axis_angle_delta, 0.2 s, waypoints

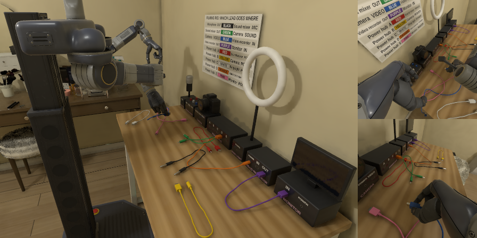R 388 177 83, 42 1 -91, 2 -100 0, 1, tips 15 35 124, 16 56 125, 6 45 63, -10 42 56, -22 42 51. L 378 414 322, -17 -29 -94, -87 50 0, 32, tips 15 -14 124, 15 -79 125, 6 -43 75, -10 -40 66, -21 -39 59. Base. Camera 131 -900 567, 27 87 -43, 96 -29 0

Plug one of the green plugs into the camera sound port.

right position: -1.7 -1.7 0.0; rotation: 0.01 0.06 -1.00 9.0; gripper: 0.0; thumb: 0.8 3.7 -2.0; index: 0.8 -3.7 -2.3; middle: 0.0 0.0 0.0; ring: 0.0 0.1 -0.1; little: 0.0 0.0 0.0
left position: 0.0 0.0 0.0; gripper: 3.2; thumb: 0.0 0.0 0.0; index: 0.0 0.0 0.0; middle: 0.0 0.0 0.0; ring: 0.0 0.0 0.0; little: 0.0 0.0 0.0
base: 0.0 0.0 0.0
